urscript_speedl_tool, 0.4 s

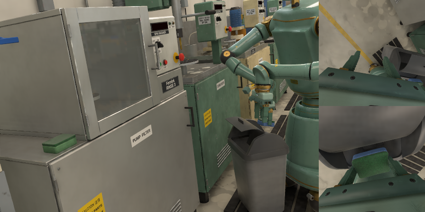R 531 590 1738, -10 100 -1, -13 0 99, 83. L 397 449 1370, -12 99 -2, -15 0 99, 65. Camera 1117, -3 24 97, 99 14 0

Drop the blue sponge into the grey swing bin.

speedl(in_tool([-0.003, 0.003, 0.135, 0.01, 0.04, 0.00]), a=5) # right
rq_move(65) # right
speedl(in_tool([0.000, 0.000, 0.000, 0.00, 0.00, 0.00]), a=5) # left
rq_move(104) # left
